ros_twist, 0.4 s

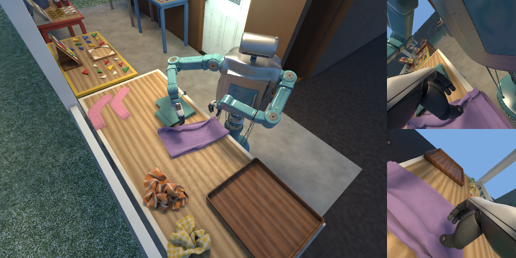R 426 -348 926, 0 0 -100, 75 67 0, 38, tips 15 20 124, 21 73 125, 4 74 125. L 266 -149 933, 0 0 -100, 55 83 1, 38, tips 15 -20 124, 21 -73 125, 4 -73 125. Base. Camera 1281 38 1970, -60 -20 -77, -36 93 4

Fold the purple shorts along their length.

right_twist: {linear: {x: -0.022, y: 0.111, z: -0.046}, angular: {x: -0.27, y: 0.30, z: -0.02}}
right_gripper: {position: 0.038}
right_thumb: {thumb_x: 0.000, thumb_y: 0.000, thumb_z: 0.000}
right_index: {index_x: 0.000, index_y: 0.000, index_z: 0.000}
right_middle: {middle_x: 0.000, middle_y: 0.000, middle_z: 0.000}
left_twist: {linear: {x: 0.000, y: 0.000, z: 0.000}, angular: {x: 0.00, y: 0.00, z: 0.00}}
left_gripper: {position: 0.038}
left_thumb: {thumb_x: 0.000, thumb_y: 0.000, thumb_z: 0.000}
left_index: {index_x: 0.000, index_y: 0.000, index_z: 0.000}
left_middle: {middle_x: 0.000, middle_y: 0.000, middle_z: 0.000}
cmd_vel: {linear: {x: 0.000, y: 0.000}, angular: {z: 0.000}}
